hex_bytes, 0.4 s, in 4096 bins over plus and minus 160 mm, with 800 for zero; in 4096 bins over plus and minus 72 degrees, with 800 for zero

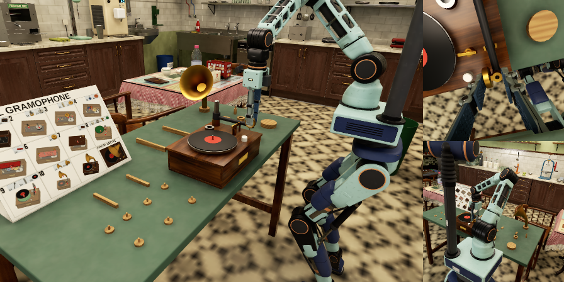R 164 367 1001, 0 100 0, 52 0 85, 32. Base. Camera 530, 1 42 91, 100 -3 0

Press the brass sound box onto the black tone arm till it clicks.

805805823800800800FFD800800800
